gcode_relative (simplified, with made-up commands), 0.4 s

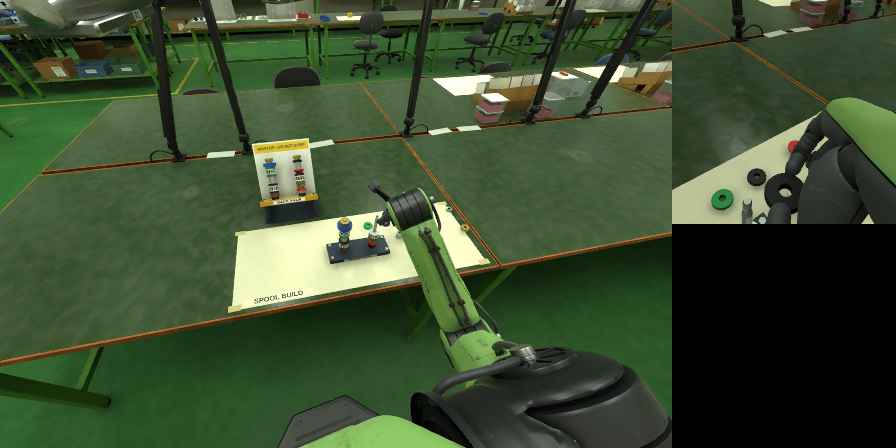R 533 -310 170, 40 19 -90, 45 -89 1, 16, tips 17 25 107, 17 67 108, 6 45 63, -10 43 56. Base. Head -18 48. Camera 125 -24 663, 64 -21 -74, -31 -95 0

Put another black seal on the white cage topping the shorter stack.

G91 G1 X1.3 Y4.2 Z1.4 A0.3 B-0.1 C0.5 S1.0
